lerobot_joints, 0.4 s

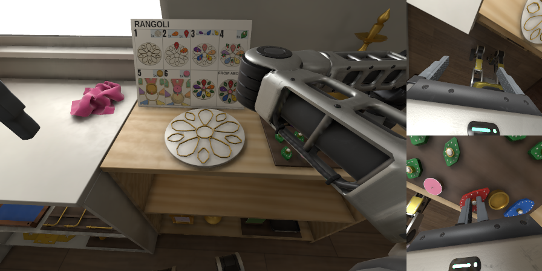R joints 90 -17 91 111 91 89 54, 340 -442 48, 0 0 -100, 53 -85 0, 12. L joints 128 60 -85 124 -52 109 -108, 282 219 264, 0 0 -100, 0 -100 0, 110. Torso joints 330. Base. Head -10 46. Camera 119 -14 384, 68 -12 -72, -17 -98 0
{"right_j1.pos": 89.8, "right_j2.pos": -17.2, "right_j3.pos": 91.1, "right_j4.pos": 111.3, "right_j5.pos": 90.8, "right_j6.pos": 89.1, "right_j7.pos": 54.0, "right_grip.pos": 11, "left_j1.pos": 127.6, "left_j2.pos": 59.6, "left_j3.pos": -85.0, "left_j4.pos": 123.7, "left_j5.pos": -51.8, "left_j6.pos": 108.8, "left_j7.pos": -108.4, "left_grip.pos": 100, "t1.pos": 330.0, "forward.pos": 0.0, "left.pos": 0.0, "turn_left.pos": 0.0, "pan.pos": -10.0, "tilt.pos": 46.0}

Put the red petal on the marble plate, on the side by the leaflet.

{"right_j1.pos": 91.1, "right_j2.pos": -17.2, "right_j3.pos": 89.6, "right_j4.pos": 111.2, "right_j5.pos": 88.8, "right_j6.pos": 90.4, "right_j7.pos": 54.1, "right_grip.pos": 0, "left_j1.pos": 127.6, "left_j2.pos": 59.6, "left_j3.pos": -85.0, "left_j4.pos": 123.6, "left_j5.pos": -51.8, "left_j6.pos": 108.8, "left_j7.pos": -108.4, "left_grip.pos": 100, "t1.pos": 330.0, "forward.pos": -0.2, "left.pos": 0.0, "turn_left.pos": 0.0, "pan.pos": -9.8, "tilt.pos": 46.0}
